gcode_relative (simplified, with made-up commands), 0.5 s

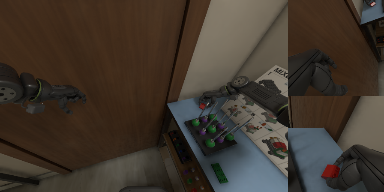R 550 -356 19, -23 19 -95, 65 76 -1, 16, tips 13 19 104, 13 58 105, 5 37 59, -8 34 53, -17 33 48. L 392 249 203, 0 0 -100, -87 50 0, 28, tips 12 -11 104, 12 -68 105, 5 -36 62, -8 -33 55, -18 -32 50. Base. Head 0 46. Camera 134 0 527, 70 0 -72, 0 -100 0

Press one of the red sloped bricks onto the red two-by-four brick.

T1 G91 G1 X1.6 Y-0.1 Z24.8 A0.8 B-0.4 C-0.3 S0.9
T1 M100 (index) -0.4 1.0 0.5
T1 M100 (middle) 0.1 0.1 -3.8
T1 M100 (ring) 0.1 -0.1 -2.5
T1 M100 (little) -0.3 -0.6 -3.2
T2 G91 G1 X0.0 Y0.0 Z0.0 A0.0 B0.0 C0.0 S28.2
